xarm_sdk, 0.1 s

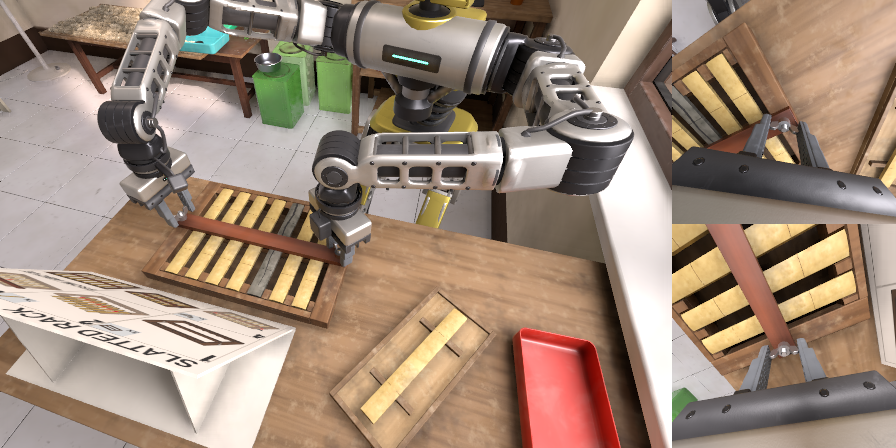R 530 -293 57, 0 0 -100, 100 3 0, 37. L 456 30 57, 0 -1 -100, 47 88 0, 37. Base. Camera 754 202 553, -54 -32 -77, -49 87 -2
right.set_servo_cartesian([530.1, -293.4, 57.0, 179.9, -0.1, 92.0])
right.set_gripper_position(283)
left.set_servo_cartesian([455.9, 30.1, 57.3, -179.7, 0.2, 152.2])
left.set_gripper_position(283)
base.move(0.0, 0.0, 0.0)

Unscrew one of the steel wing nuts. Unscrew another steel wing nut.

right.set_servo_cartesian([530.8, -294.0, 58.0, 179.9, -0.1, 109.0])
right.set_gripper_position(260)
left.set_servo_cartesian([455.5, 30.9, 58.3, -179.9, -0.3, 169.2])
left.set_gripper_position(260)
